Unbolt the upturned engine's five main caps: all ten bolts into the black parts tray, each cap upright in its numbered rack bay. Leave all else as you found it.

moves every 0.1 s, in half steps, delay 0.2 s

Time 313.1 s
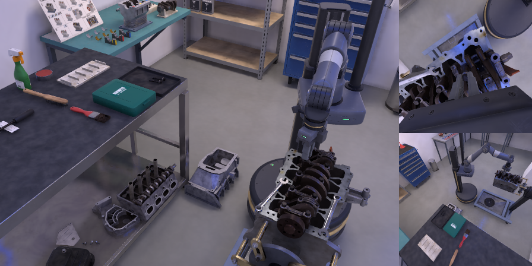C536 R594712504500600499551500586013e624635581

R498498502500392502500
R498498502500394502500
R498498502500394502500
R498498502500390502500
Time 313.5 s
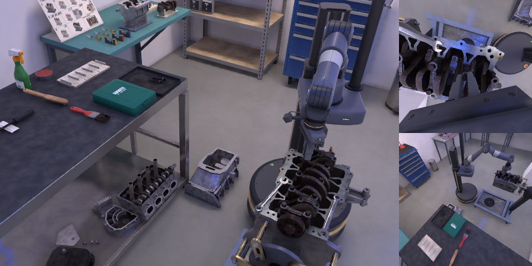C536 R593712504500600500464500593013e624635580

R498498502500398502500
R498498502500438502500
R498498502500478502500
hold
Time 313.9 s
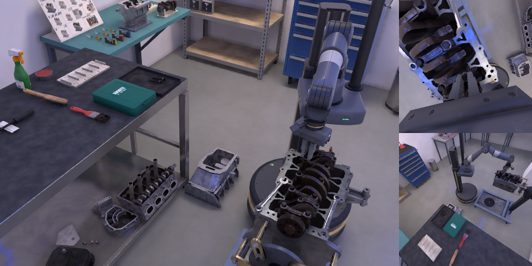C536 R593712504500600500419500559013e624635580

hold
R498498502500500500515
R498498502500500500509
hold
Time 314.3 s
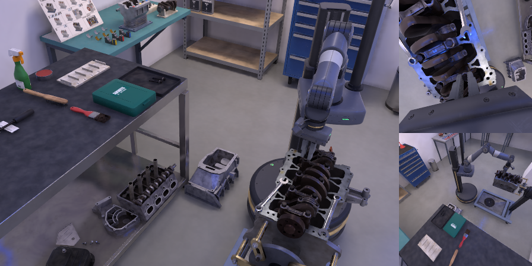C536 R593712504500600500418500557015e624635580

hold
R502498502500508502500
R502500502500546500500
R500500502498586500500
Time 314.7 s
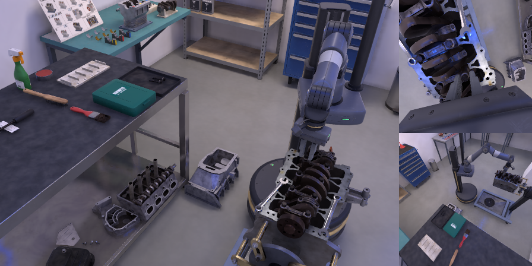C536 R593712504500600500422500562022e624635580

R500500502498604500500
R500498502500608500500
R500498502500608500500
R500498502500608500500
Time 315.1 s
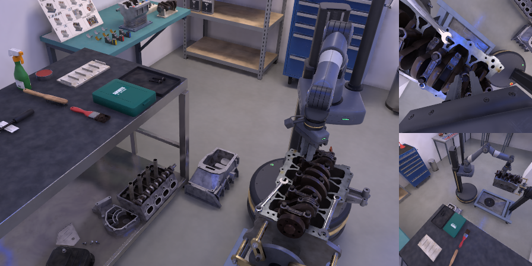C536 R593713504500600500477500597022e624635580

R502496502500610500500
R502498502500608500500
R502498502500608500500
R499498504500608500500
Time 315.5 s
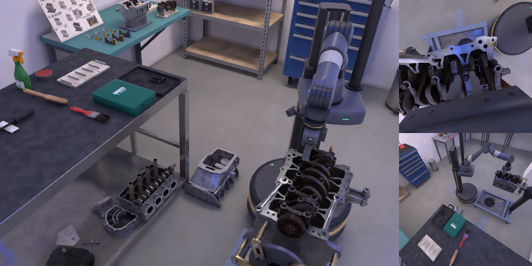C536 R593712504500600500562500578022e624635580

R500498502498608500500
R500498502498608500500
R502498502500608498500
R501498504500608498500
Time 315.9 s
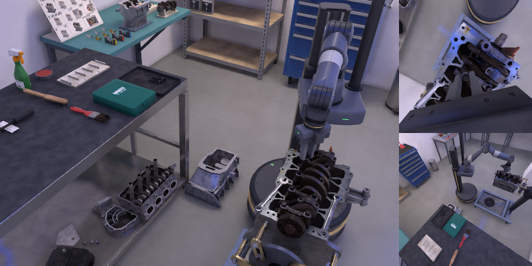C536 R593712504499600500598501519022e625635580

R499498504500606500500
R500498502500608500500
R500498502500608500500
R500498502500606500500
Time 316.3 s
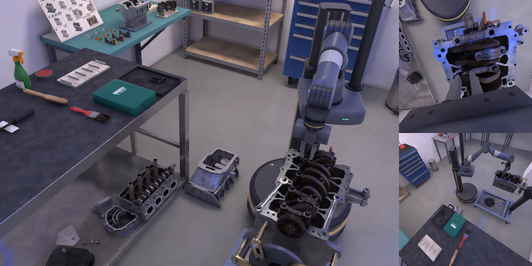C536 R593712504500600500581500442022e624635580

R499498504498608500500
R500498502498608500500
R500498502500606500500
R502498502500608500500
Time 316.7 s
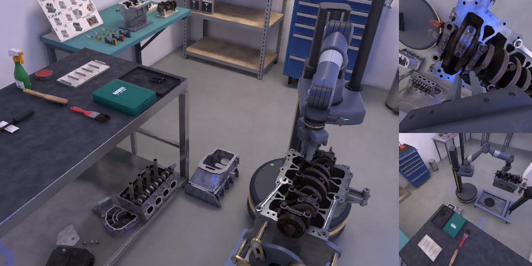C536 R593712504500600500505500400022e624635581

R502498502500608500500
R500496502500608500500
R500498502500608500500
R499498504498602500500
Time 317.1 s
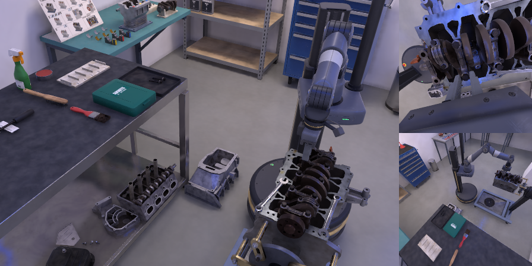C536 R593712504500600500439500420022e624635580

R499498504498562500500
R500498502
hold
R502500502500500500478
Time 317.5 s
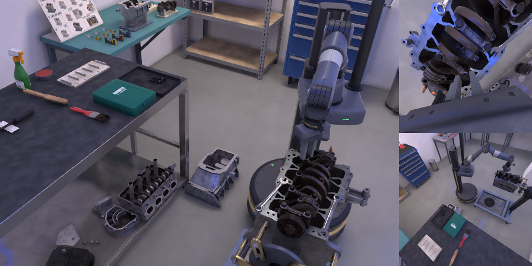C536 R593712504500600499409500458022e624635581

hold
R500498502
hold
hold
